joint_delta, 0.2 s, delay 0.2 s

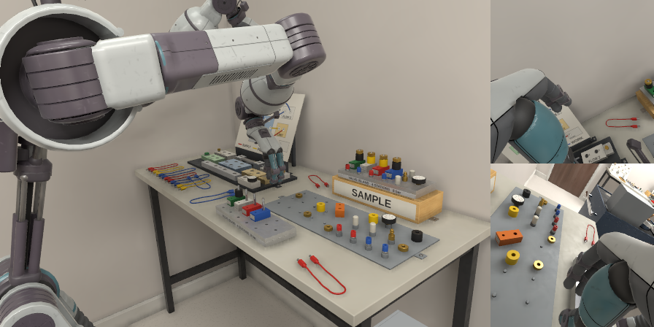R joints 110 8 -117 85 -80 103 3, 644 0 974, 1 -3 -100, -34 -94 3, 31, tips 21 32 153, 34 83 155, 9 83 154. L joints 91 35 -45 102 52 -105 45, 752 159 1325, 0 0 -100, -100 0 0, 119, tips 22 14 152, 30 -130 154, 6 -130 154. Torso joints 534. Camera -125 -869 1372, 58 76 -29, 78 -62 -7

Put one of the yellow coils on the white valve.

R532577416581254363162499t500499500i500500500m500500501 L499500499499499501500500
